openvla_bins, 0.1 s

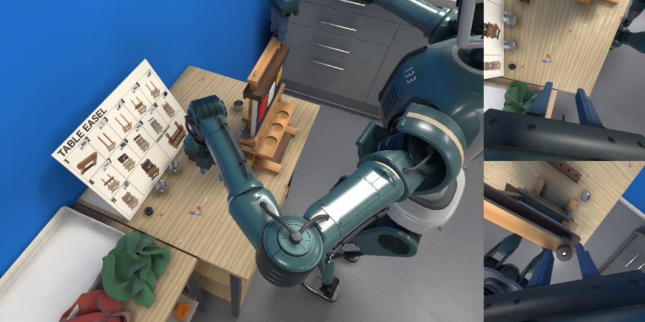R 101 -363 892, -1 58 82, -35 -77 54, 38. L -70 27 787, -2 57 82, 92 32 -21, 40. Base. Camera 921, 1 -57 -82

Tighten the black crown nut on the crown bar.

128 128 128 128 114 108 87 128 128 128 128 128 128 93 128 128 128
